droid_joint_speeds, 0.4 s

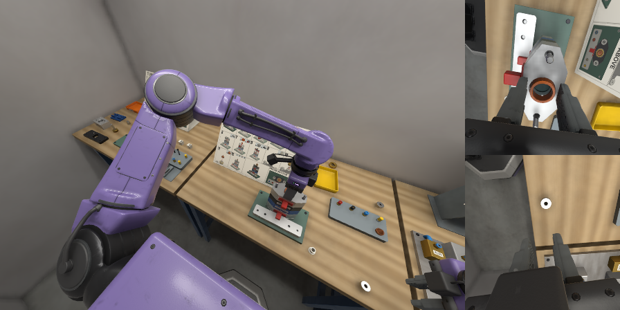R joints 150 99 38 138 -45 -127 -8, 336 -334 171, 0 0 -100, 99 11 0, 30. L joints 122 13 61 98 -36 -82 3, 452 -1 178, 0 0 -100, 100 0 0, 42. Torso joints 785. Base. Camera 119 39 651, 59 33 -73, 49 -87 0

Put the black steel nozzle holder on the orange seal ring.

[-0.04, -0.10, 0.25, -0.04, 0.30, -0.13, 0.95, 0.21, 0.26, 0.44, 0.02, 0.37, 0.12, -0.19, 0.01, 0.55, 0.000, 0.000, 0.000, 0.000]
